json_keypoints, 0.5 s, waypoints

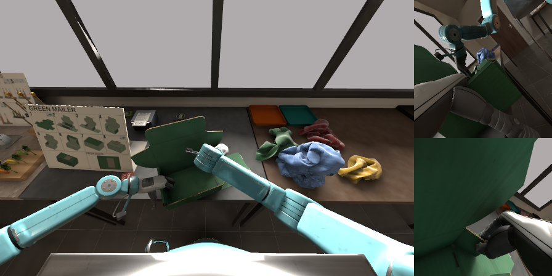R 461 -48 909, 10 4 -99, 78 -63 5, 0, tips 15 40 124, 22 51 126, 4 54 125. L 341 155 868, 14 -38 -92, -32 86 -40, 58, tips 61 32 105, 20 -41 115, 5 -42 112. Base. Head 0 49. Camera 118 0 1453, 66 0 -75, 0 -100 0
{"right": {"points": [448.9, -52.7, 1028.5, 453.4, -41.4, 908.7, 469.0, -53.9, 909.8], "thumb": [15.3, 39.7, 124.2], "index": [22.0, 50.6, 125.6], "middle": [4.2, 53.8, 124.9]}, "left": {"points": [323.8, 200.5, 977.9, 328.3, 188.9, 852.4, 353.7, 122.0, 883.8], "thumb": [60.9, 31.8, 104.5], "index": [20.2, -40.8, 115.4], "middle": [5.0, -41.9, 111.7]}, "base": [0.0, 0.0, 0.000], "head": [0.002, 0.850]}

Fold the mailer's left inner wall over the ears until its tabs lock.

{"right": {"points": [448.9, -52.8, 1025.6, 453.5, -41.5, 905.8, 469.0, -54.0, 906.8], "thumb": [20.4, 65.6, 112.6], "index": [19.1, 32.4, 116.8], "middle": [4.5, 46.2, 120.8]}, "left": {"points": [324.4, 201.1, 972.9, 329.5, 187.7, 848.3, 353.4, 124.7, 877.7], "thumb": [60.1, 32.4, 104.5], "index": [20.0, -37.3, 111.6], "middle": [4.7, -36.0, 106.3]}, "base": [-0.1, 0.0, 0.000], "head": [0.004, 0.849]}
